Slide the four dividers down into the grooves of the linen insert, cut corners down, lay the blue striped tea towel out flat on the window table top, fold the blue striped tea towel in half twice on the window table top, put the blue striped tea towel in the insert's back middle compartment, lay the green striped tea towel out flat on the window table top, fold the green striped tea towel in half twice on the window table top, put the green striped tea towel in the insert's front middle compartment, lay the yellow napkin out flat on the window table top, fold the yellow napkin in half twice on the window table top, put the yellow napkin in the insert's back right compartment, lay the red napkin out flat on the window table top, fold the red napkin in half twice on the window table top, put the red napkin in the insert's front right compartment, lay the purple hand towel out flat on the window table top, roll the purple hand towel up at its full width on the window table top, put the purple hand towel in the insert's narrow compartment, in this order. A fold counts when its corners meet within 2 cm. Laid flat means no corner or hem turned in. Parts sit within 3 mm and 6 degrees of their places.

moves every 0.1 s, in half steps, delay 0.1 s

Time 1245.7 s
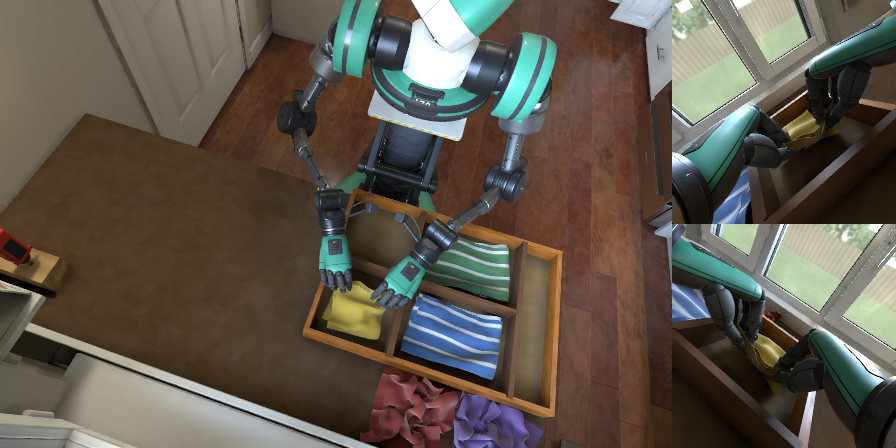C561 R531746341518589459498459409000t515537625i522551626m506552627r487547621l472549609e495729462 L550745334461590478553541574000t517463626i521447626m503448626r488452622l473451609e645733415

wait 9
R501498504 L501498502
R502496509 L503496505
R503494511 L506494510
R503494511 L506494514
R502492513 L506494514
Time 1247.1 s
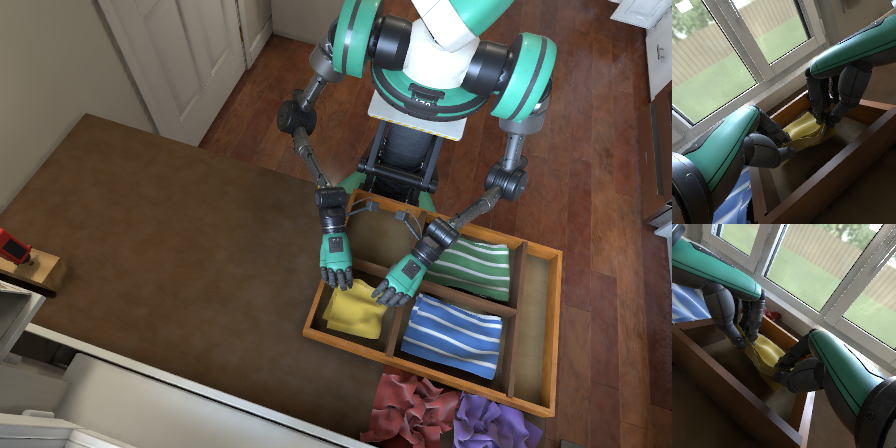C561 R531745343518590459498459409000t515537625i522551626m506552627r487547621l472549609e495729463 L550744336461590478553541574000t517463626i521447626m503449626r488452622l473451609e645733416

R502492513 L504492514
R502492513 L504492514
R502494513 L504492514
R503494511 L505494512
R502494507 L504496509
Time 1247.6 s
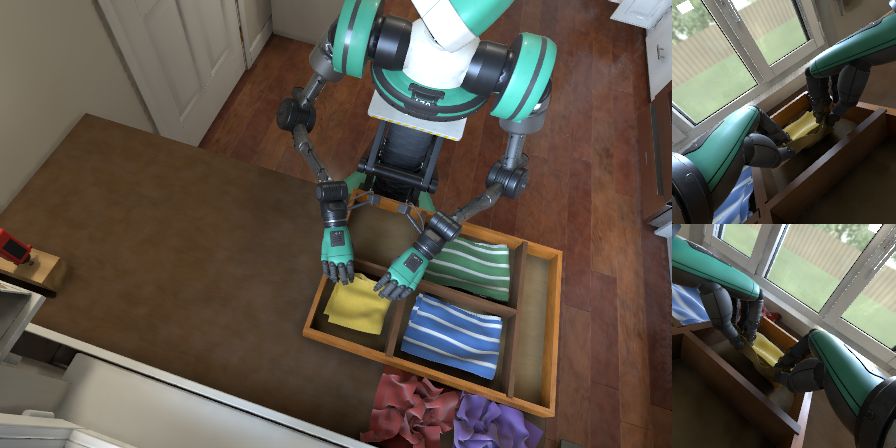C561 R532743346518590459498459409000t515537625i522551626m506552627r487547621l472549609e495729466 L552743339461590478553541574000t517463626i521447626m503449626r488452622l473451609e647734418

hold
hold
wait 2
R501496498 L499494496
R500490494 L498490491
R497484489 L498484487
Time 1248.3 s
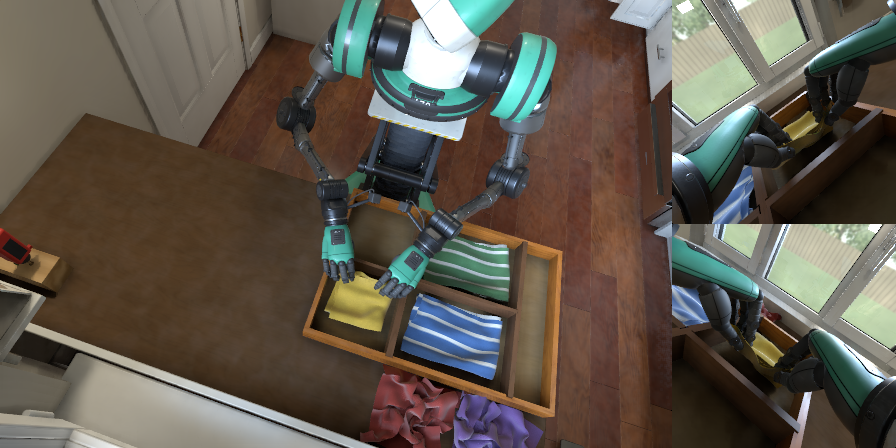C561 R532743346518590459498459409000t515537625i522551626m506552627r487547621l472549609e495729466 L552742340461590478553541574000t517463626i521447626m503449626r488452622l473451609e647734419

R496478486500502500500 L496480484
R495474482 L495474480
R493474479 L495474480
R491472479 L494472477
R493470479 L494472477
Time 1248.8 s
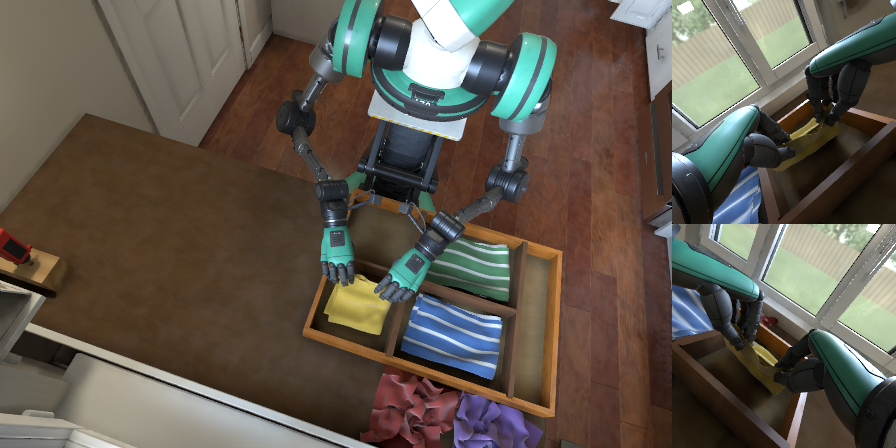C561 R531737342518590459497459409000t515537625i522551626m506552627r487547621l472549609e495728461 L551737336461590478553541574000t517463626i521447626m503449626r488452622l473451609e645732414

R494470477 L494472477
R494470476 L494472477
R493470475e492484471 L494474477
R490472476 L492474477
R490474476 L490474476
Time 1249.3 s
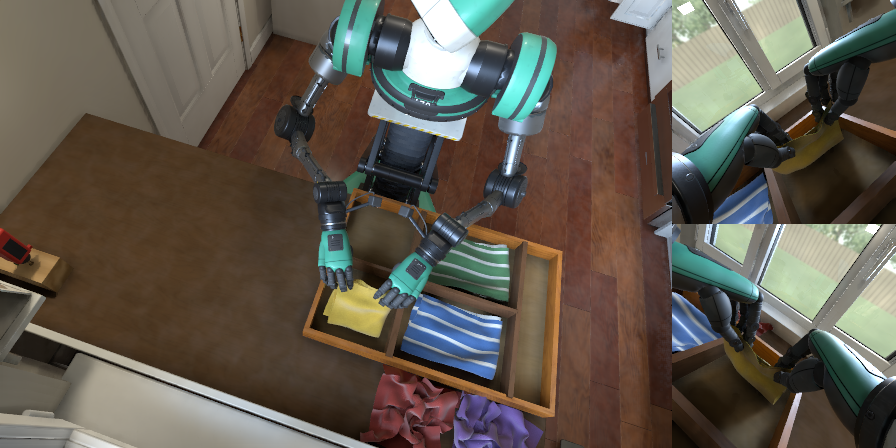C561 R529729335518590459497459409000t515537625i522551626m506552627r487547621l472549609e493724452 L549729329461590478553541574000t517463626i521447626m503449626r488452622l473451609e641729406

R491476474 L491474474
R491476473 L493474473
R492476471 L493476473
R492476471 L491476473
R489476472 L492476471
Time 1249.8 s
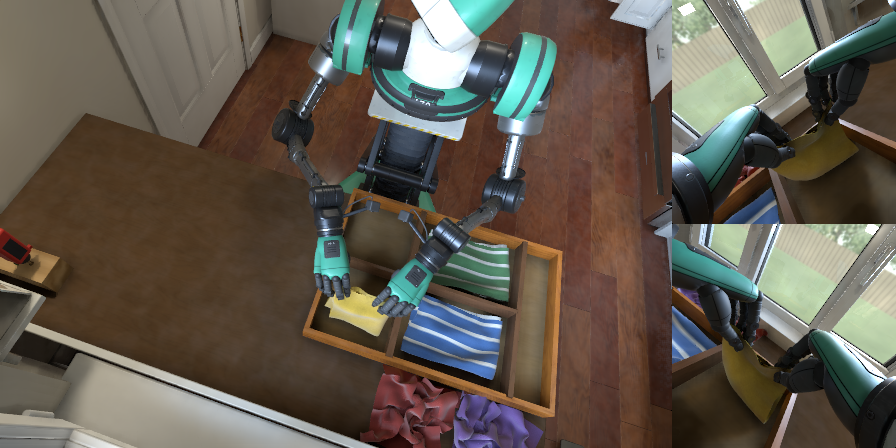C561 R527723328518590459497459409000t515537625i522551626m506552627r487547621l472549609e493721445 L546723322461590478553541574000t517463626i521447626m503449626r488452622l473451609e636725400

R489476474 L492478471
R489478474 L491480473
R489482472 L490482470
R488488470 L490486468
R486496467 L490496468t500480493i499514495
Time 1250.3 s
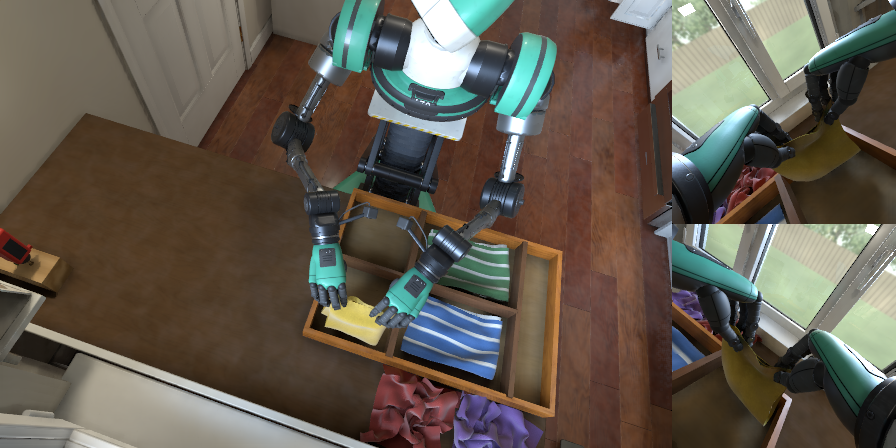C561 R524719322518590459497459409000t515537625i522551626m506552627r487547621l472549609e494717439 L544718315461590478553541574000t517463626i521447626m503449626r488452622l473451609e633722395

R486504467 L490504468t500477491i499515494m501506496
R491516473 L493514475t500475490i498517493m501507496
R495526482 L494526484t500472488i496518493m501508496e506494493
R500532494 L498532493t499473489i494516493e513500499
R503534503 L502534501t498481494i494511496m501506498
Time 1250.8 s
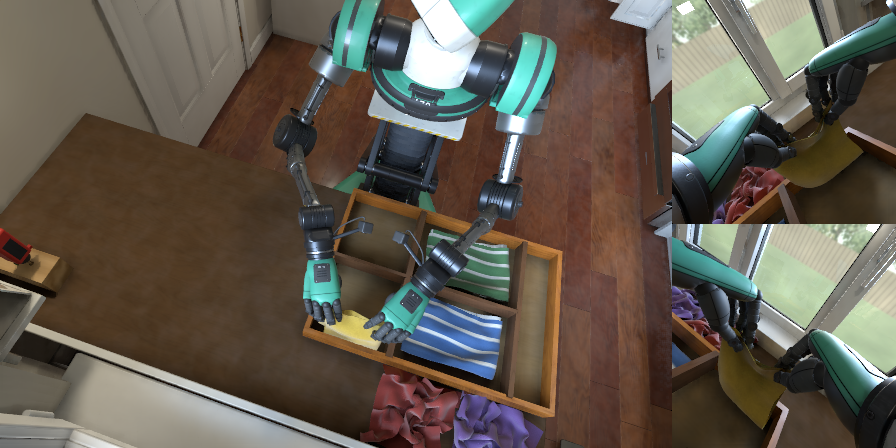C561 R522721314518590459497459409000t515537625i522551626m506552627r487547621l472549609e495715434 L542721308461590478553541574000t519463626i526449626m504448626r488452622l473451609e630718391

R504534509 L504536509
R504534516 L507534512i501512496
R505532518 L506532516t500480493m500505497
R507532519 L507528519
R507530521 L507528521
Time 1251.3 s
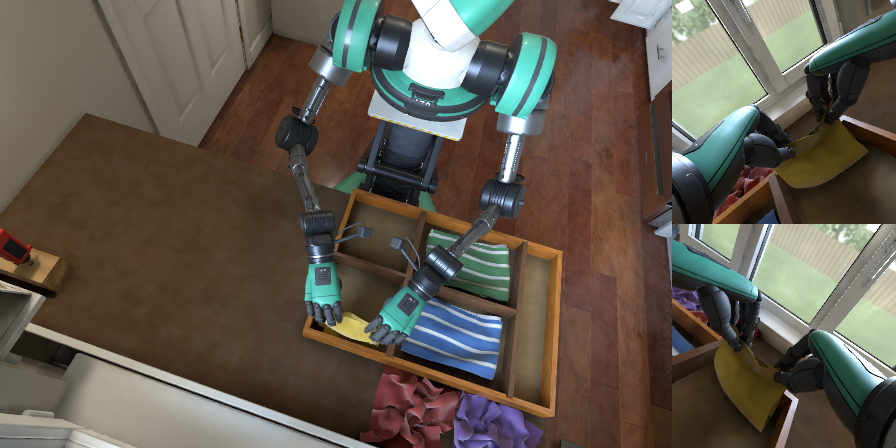C561 R523730317518589459497459409000t515537625i522551626m506552627r487547621l472549609e496719439 L542730310461590478553541574000t517464626i521448626m504449626r488452622l473451609e633721394

R507530521 L509528521
R507530521 L507528521
R507528521 L506528523
R508526523 L507528525
R507524527 L509526527
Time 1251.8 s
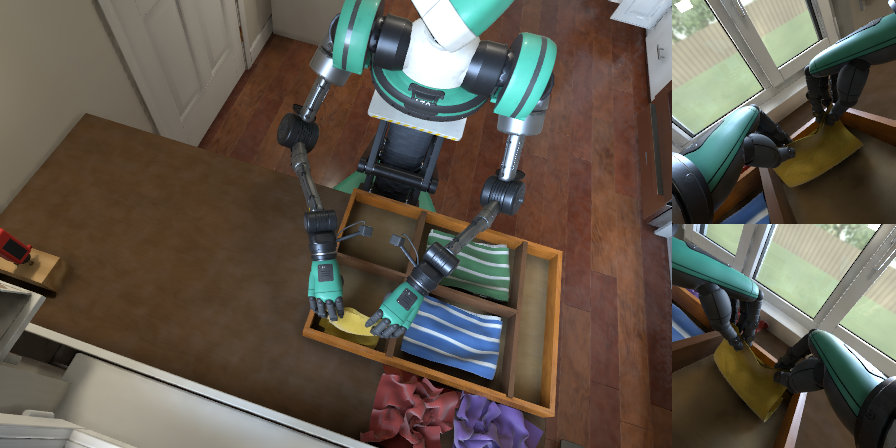C561 R525739322518589459497459409000t515537625i522551626m506552627r487547621l472549609e497723446 L544738316461590478553541574000t517463626i521448626m504449626r488452621l473451609e637726401

R509522527 L509524527
R509522526 L509520526
R508520523 L508518523
R507516521 L507516519
R504510514 L504512514
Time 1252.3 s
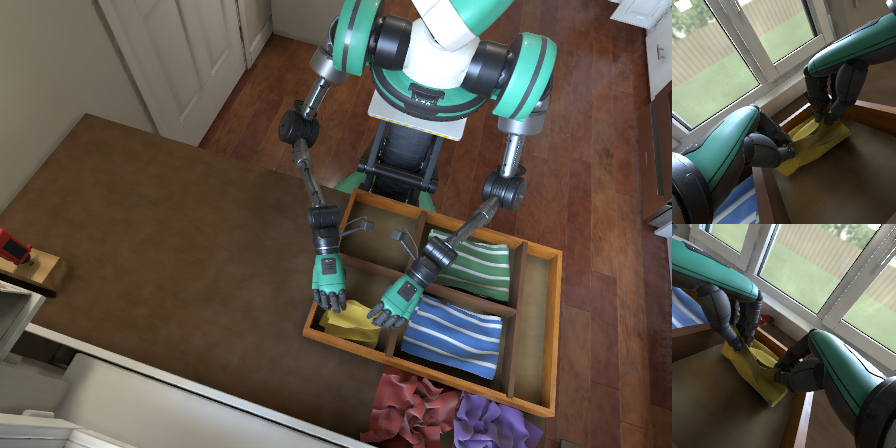C561 R527744328518589459497459409000t515537625i522551626m506552627r487547621l472549609e497726451 L546743322461590478553541574000t517463626i521448626m504449626r488452621l473451609e640729406

R504508509 L504508509
hold
hold
hold
hold
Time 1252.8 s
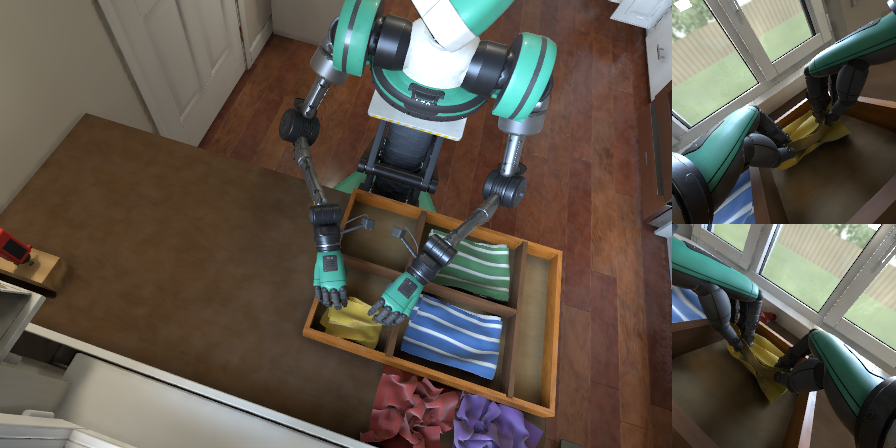C561 R527746330518589459497459409000t515537625i522551626m506552627r487547621l472549609e497727453 L547745324461590478553541574000t517463626i521448626m504449626r488452621l473451609e641730408

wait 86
R498492499 L501494498
R497484495 L499486496
R498474493 L498474493
R496470491 L498468491
R496462491 L497462489
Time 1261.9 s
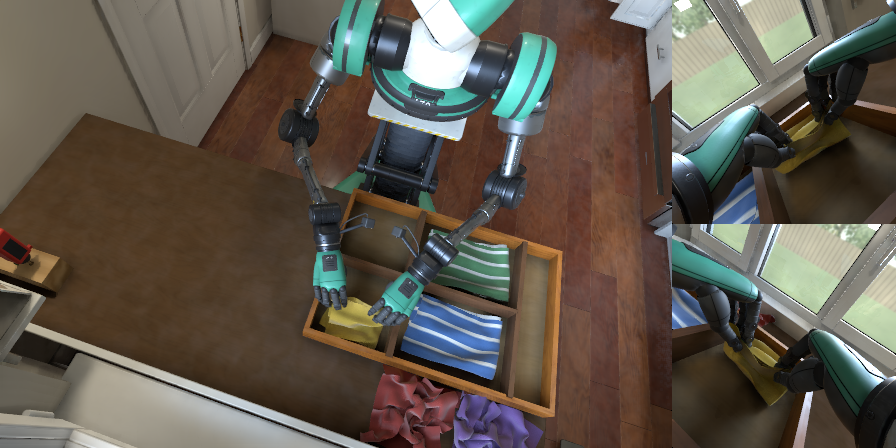C561 R527742329518589459497459409000t515537625i522551626m506552627r487547621l472549609e497726452 L547742323461590478553541574000t517463626i521448626m504449626r488452621l473451609e640729406

R495458488 L497458489
R495456488 L496456486
R493456488498498501500 L496458486
R493458488 L496458486498502501500
R493458488496500501500 L496458486496502501500
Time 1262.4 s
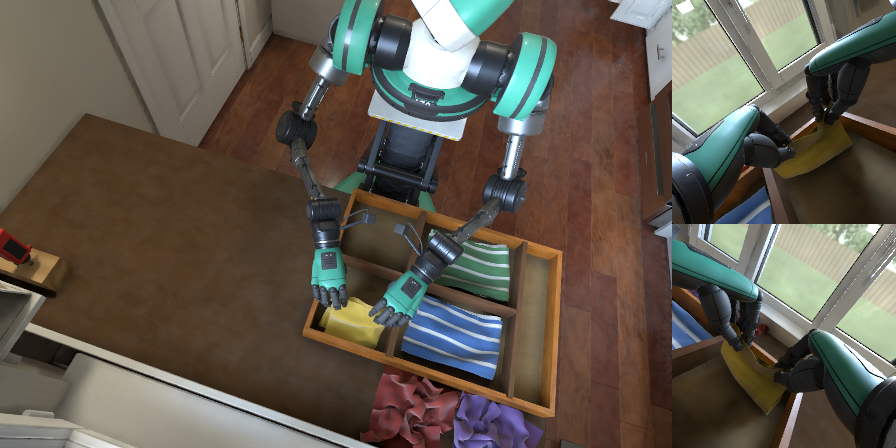C561 R526732326518589458498458409000t515537625i522551626m506552627r487547621l472549609e496724447 L546732320461589478553541574000t517463626i521448626m504449626r488452621l473451609e638727401

R495458488491500502500 L496456484491500502500t500479493i499513495
R494458486488500505500 L496458484486500504500t500481493i499512495
R494458486486500506500 L496460484484500506500
R494458484484500506500 L496460484484500506500t500479493i498513495
R494458484482500505500 L496458484484500506500t499481493i498513495
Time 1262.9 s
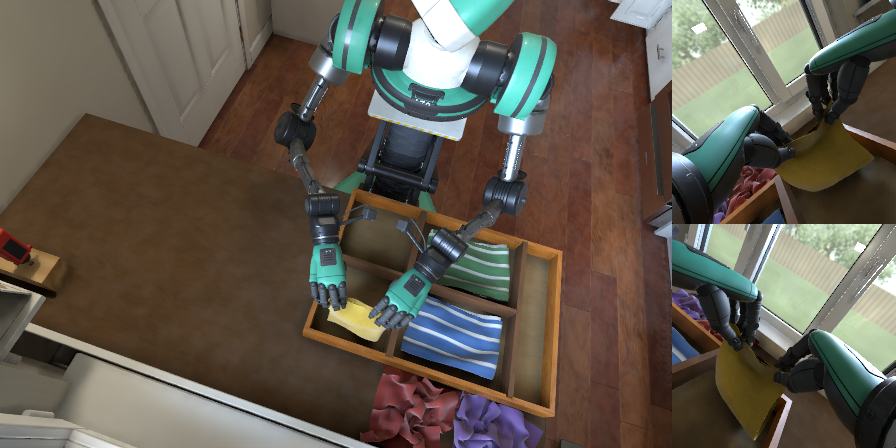C561 R524720322515585449500449414000t515537625i522551626m506552627r487547621l472549609e495721443 L544720315458585468552551568000t517463626i522447626m504449626r488452621l473451609e637724398

R494460484484500506500 L494458484484500506500
R495462482484500506500 L493460481482500505500
R493466479481500507500 L493466479482498505500
R491476473479500507500 L491476473479500507500
R490486468477500506500 L488486468477500508500
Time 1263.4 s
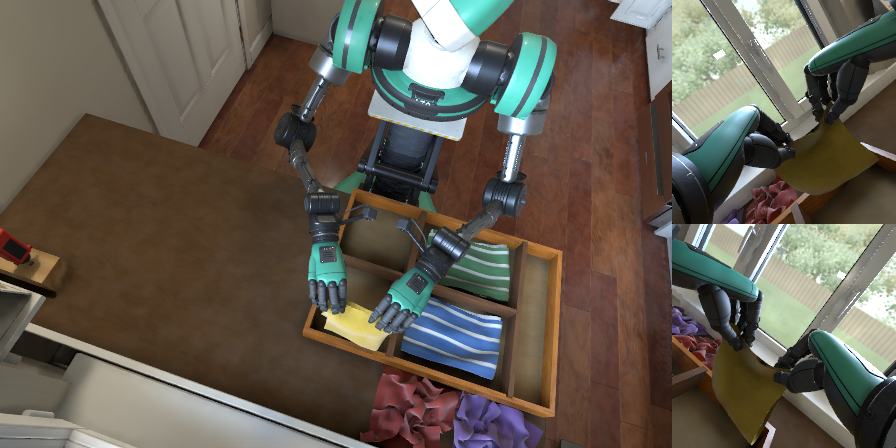C561 R522711316511577438503437422000t515537625i522551626m506552627r487547621l472549609e495720442 L542711310454578457549563561000t517463626i522448626m504449626r488452621l473451609e635723396

R489496466477500508500 L489494466477500508500t500479493
R489502466477500508500 L488500468477500508500t500477491i498515494m501506497
R488504468477500508500 L489506466477500508500t500479492i498514494
R490508470477500506500 L490514468479500509500t500477491
R492522477480500505500 L494526477481500507500t500473490i495515494m500507496
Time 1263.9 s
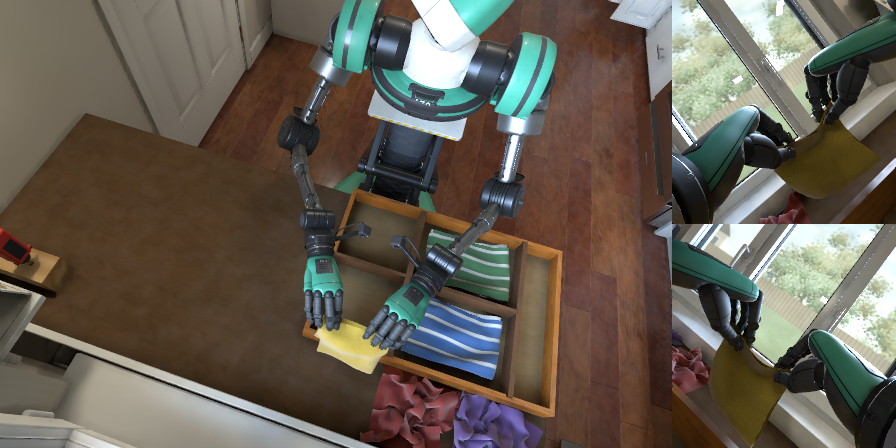C561 R519710307506564423508423436000t515537625i522551626m506552627r487547621l472549609e497720439 L539710300449564442544577546000t518464626i525449626m504449626r488452621l473451609e633722395

R496536486484500504500 L497538489484500504500t500471488i495517493m500508496
R499540496488500505500 L499540496489500503500t499479492i495513495m501506497
R498532499491500504500 L501532498493498504500t499480494i496511496
R498522499 L501522498495498503500
R500516500498502501500 L500516500496500501500
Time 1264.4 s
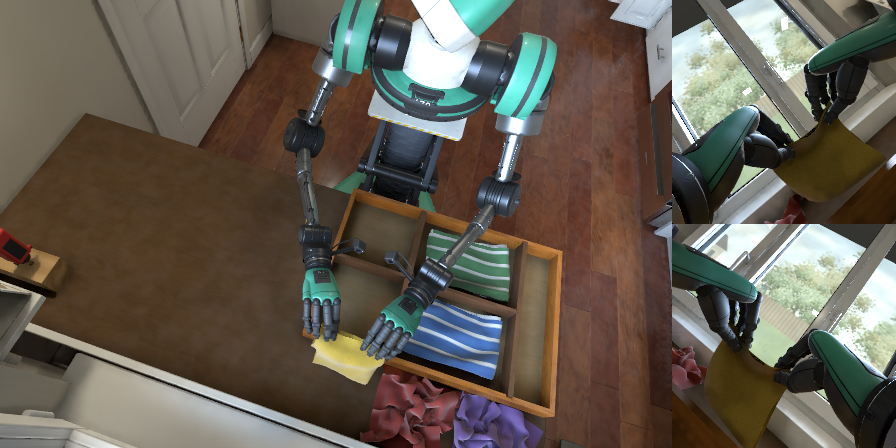C561 R518718304504555416511417446000t515537625i522551626m506552627r487547621l472549609e501722440 L538718298447555436541583538000t517464626i523449626m504449626r488452621l473451609e632724397

R500508500
R500504500498500499500
R500498500
hold
hold
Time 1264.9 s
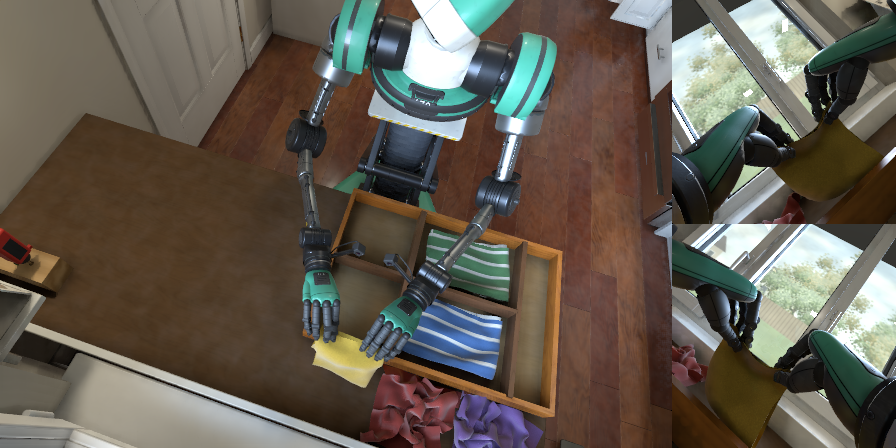C561 R518719304504554416510416447000t515537625i522551626m506552627r487547621l472549609e502723440 L538720298447554435541584536000t517464626i523448626m504449626r488452621l473451609e632724398

hold
hold
L500500500
hold
hold
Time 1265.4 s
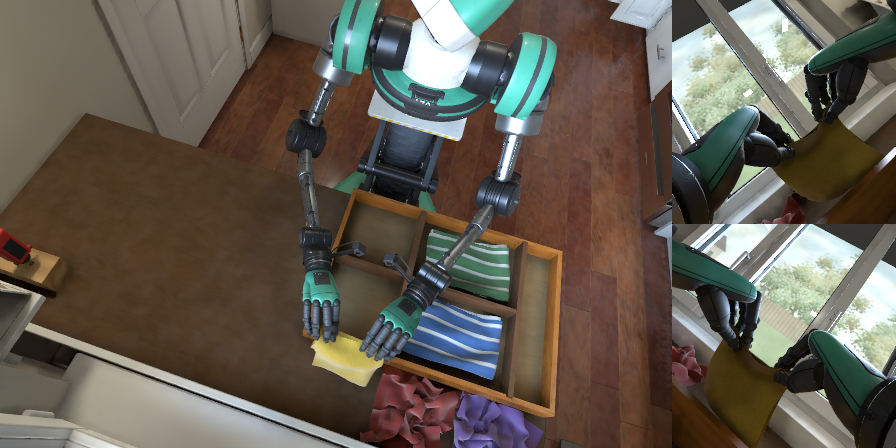C561 R518719304504554416510416447000t515537625i522551626m506552627r487547621l472549609e502723440 L538720297447554435541584536000t517464626i523448626m504449626r488452621l473451609e632724398

hold
hold
hold
hold
hold
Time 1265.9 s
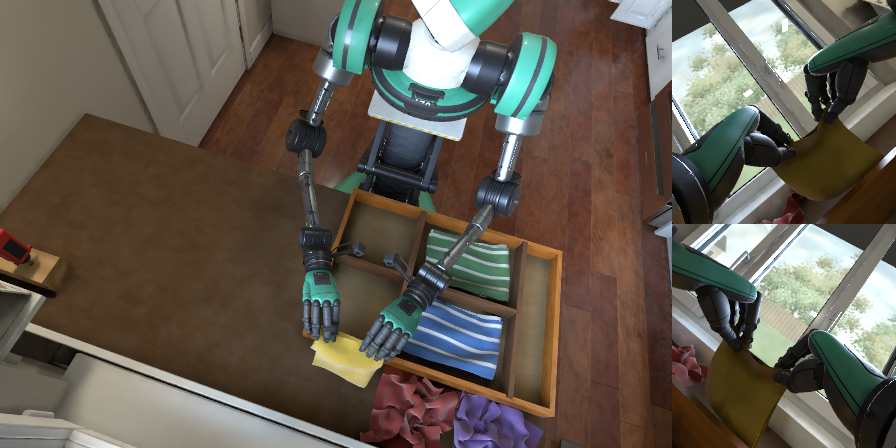C561 R518719304504554416510416447000t515537625i522551626m506552627r487547621l472549609e502723440 L538720297447554435541584536000t517464626i523448626m505449626r488452621l473451609e632724398

hold
hold
hold
hold
hold
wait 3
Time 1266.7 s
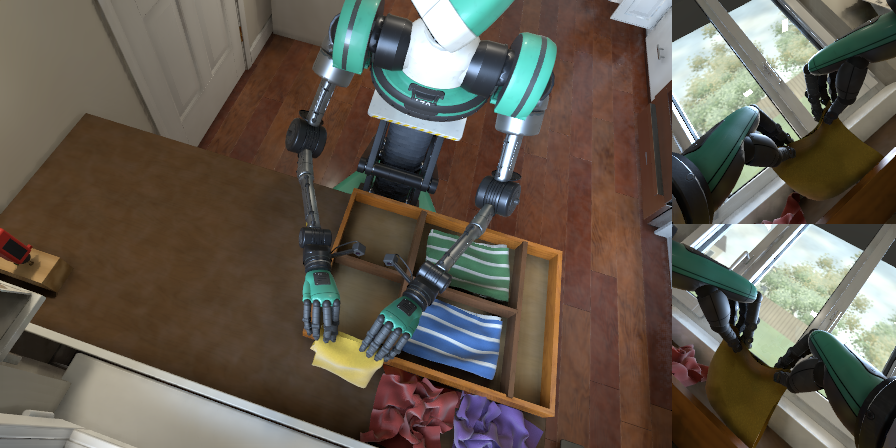C561 R518719304504554416510416447000t515537625i522551626m506552627r487547621l472549609e502723440 L538720297447554435541584536000t517464626i523448626m505449626r488452621l473451609e632724398

hold
hold
hold
hold
R499500502
R501500504 L503500505
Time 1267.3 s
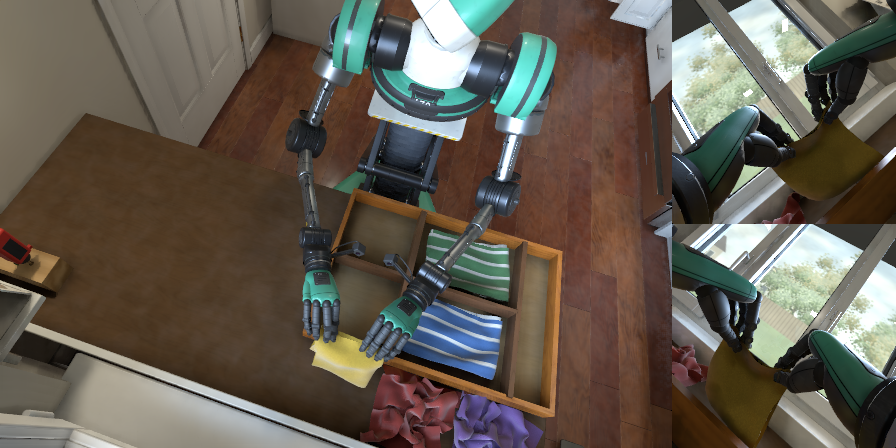C561 R518719304504554416510416447000t515537625i522551626m506552627r487547621l472549609e502723440 L538720297447554435541584536000t517464626i523448626m505449626r488452621l473451609e632724398

R503502511 L504502509
R506506516 L506506516
R507510521 L507508521
R507512525 L507508525
R509512527 L508510529
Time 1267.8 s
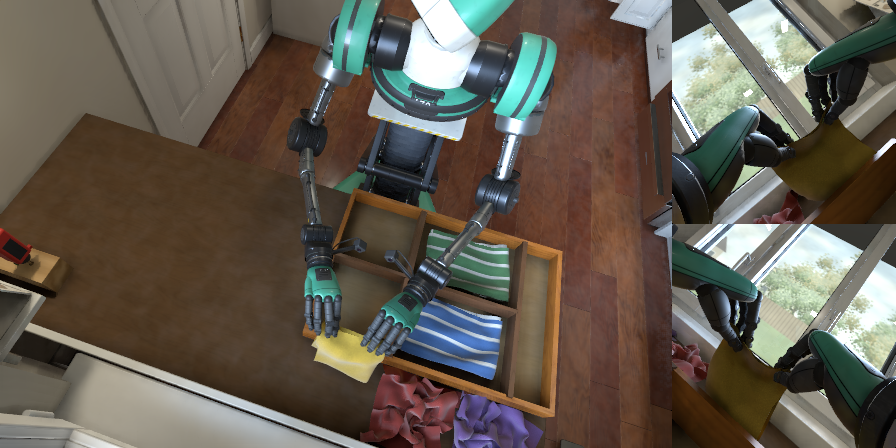C561 R519721307504554416510416447000t515537625i522551626m506552627r487547621l472549609e503725443 L539721301447554435541584537000t517464626i523448626m505449626r488452621l473451609e633726400

R510512530 L508510531
R512514530 L508510531
R512516530502500501500 L508512531
R511516528 L508514531
R509514527502500499500 L508516529502500501500
